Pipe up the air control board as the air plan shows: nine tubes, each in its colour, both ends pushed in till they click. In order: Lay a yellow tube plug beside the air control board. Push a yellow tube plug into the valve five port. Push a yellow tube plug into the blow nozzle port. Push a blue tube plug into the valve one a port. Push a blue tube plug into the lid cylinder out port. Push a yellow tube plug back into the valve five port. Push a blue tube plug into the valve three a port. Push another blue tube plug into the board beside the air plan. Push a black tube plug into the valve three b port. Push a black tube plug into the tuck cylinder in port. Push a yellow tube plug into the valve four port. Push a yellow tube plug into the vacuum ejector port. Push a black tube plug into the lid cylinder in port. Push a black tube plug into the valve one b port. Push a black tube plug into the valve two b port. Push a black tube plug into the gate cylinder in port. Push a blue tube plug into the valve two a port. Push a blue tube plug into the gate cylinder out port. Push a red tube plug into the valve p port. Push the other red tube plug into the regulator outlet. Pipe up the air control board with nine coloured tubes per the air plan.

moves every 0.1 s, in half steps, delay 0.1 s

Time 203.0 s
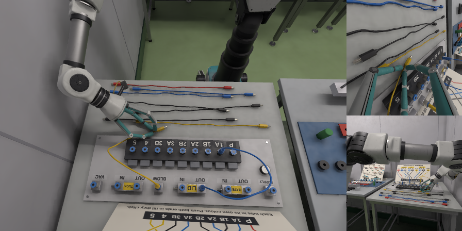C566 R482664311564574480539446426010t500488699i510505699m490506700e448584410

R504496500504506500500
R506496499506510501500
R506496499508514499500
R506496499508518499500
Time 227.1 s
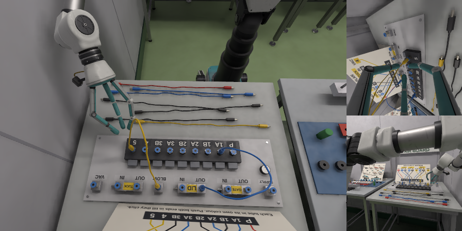C566 R462638304531569435565534567030t500478699i518511700m482511699e446569440

R499484526518486522500t500501500i499500500
R498484532521484529500t500504499i494497498m505497498
R498486534523482531500t500501500i499499500m501499500
R498488536522482533500t500503499i496497499m504497499
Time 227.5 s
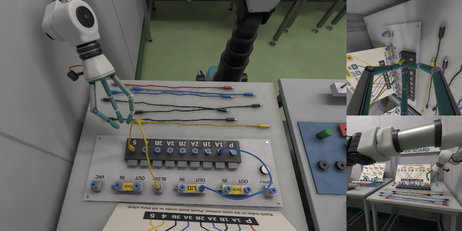C566 R461637308526579444555535575023t500481699i514509698m485509698e446567439

R498488536524482533500t500499501i502501501m498501501
R498490536524482533500t500500501m499501501
R498490536524480533500t500500501i502501501m499501501
R498492536524480533500t500501500
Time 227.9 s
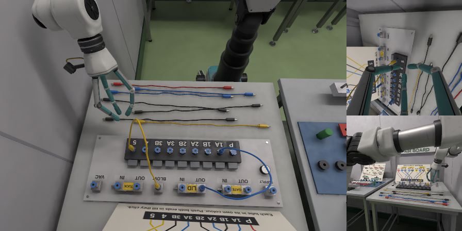C566 R460636315515589457540534585024t500481700i516509699m484510699e446566437

R500492538524482533500t500502500i499499500m501499500
R502496538524482533500t500501500i499500500
R501498540524482533500t500501500i499499500m501499500
R501500544524482533500
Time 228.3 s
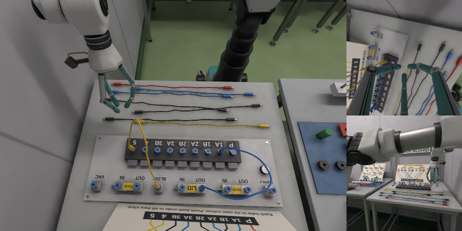C566 R458636323500596472522527594022t500483700i515509700m485509699e446567433

R501502546524482533500
R502504549524482533500
R502506549524480533500t500501500i499500500
R502510551524480533500
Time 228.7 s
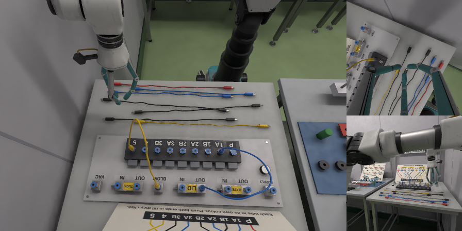C566 R457637331484597485508517598021t500483700i515508700m485508699e446568430

R502512551524482533500t500501500m501499500
R502516551522482533500
R500518548522482533500m501500500
R500520548524482533500
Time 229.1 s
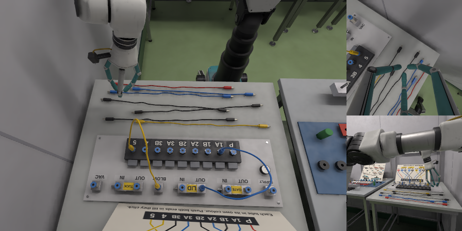C566 R456640339469595493496506600019t500484700i514508700m486508699e446569428

R501524546525482531500t500501500i499499500m501500500
R501526542525482531500
R499528540524482533500
R500530536524480533500i499500500
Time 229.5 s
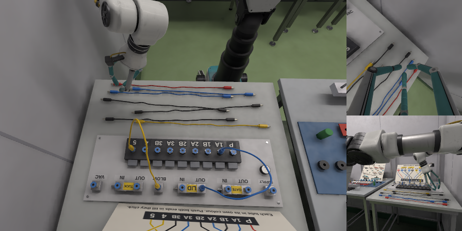C566 R455644347450586502485489598017t500485700i513507700m487508699e446572424

R501532530524480533500
R499536524522482533500
R496538520522482533500t500501500
R490548513519486526500m501499500
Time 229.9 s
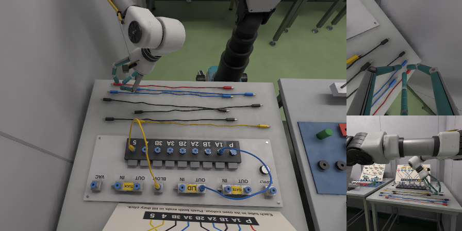C566 R453649351436576506478474594016t500485700i512507699m487508699e446576419

R485554508514488522500
R483552504510492515500
R486546502507494511500
R492528501
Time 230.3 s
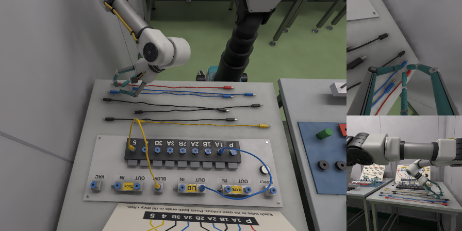C566 R450658353426567508476463590015t500486700i512507699m488507699e448583414

hold
hold
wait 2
R502500502
R502504502
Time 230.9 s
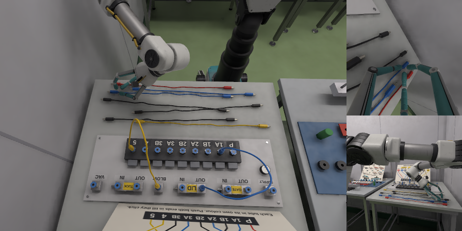C566 R449660353425566508476462589015t500486700i512507699m488507699e448584413

R500508502
R500512502
R500512504
R502512504500498500500
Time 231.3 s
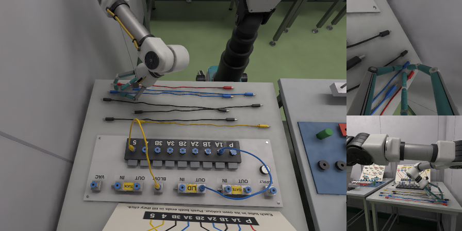C566 R449662353425566508476462589015t500486700i512507699m488507699e448584413

hold
R502504502
R502502502
R502502502
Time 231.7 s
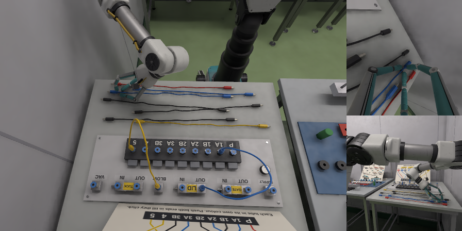C566 R449664353425566507475462589015t500486700i512507699m488507699e448584413

R504502502
R504502502
R502502502
R502498502
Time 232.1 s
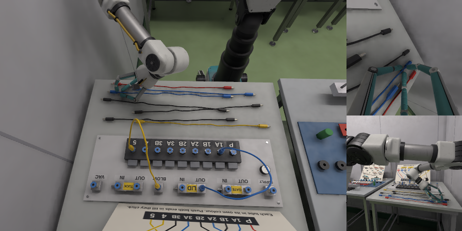C566 R449664353425566507475462589014t500487699i512507699m488507699e448585413

R502496502
Rt500498500
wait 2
Rt500499501
Ri499499500m501500500
R502500502t500504500i496497500m504498500
R500502502t500505500
R500504502t500505500i496498500m504498500
